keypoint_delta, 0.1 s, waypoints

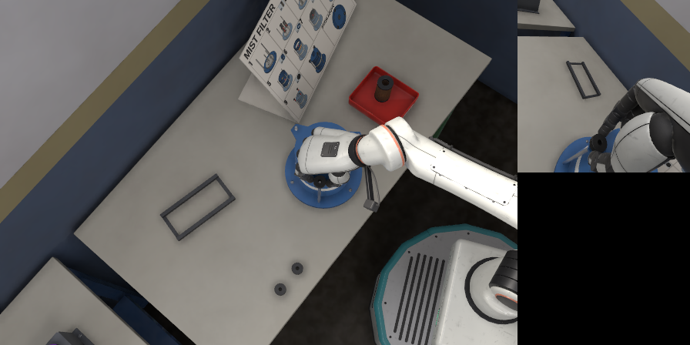R 30 1253 394, 0 100 0, -96 0 26, 13, tips 21 43 176, 22 91 178, 9 63 99, -14 59 87, -30 57 79. Camera 2308, -9 95 31, 100 9 0

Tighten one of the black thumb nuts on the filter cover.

R499500499505500500497500502t486501500i512499500m500500498r500500499l500500500
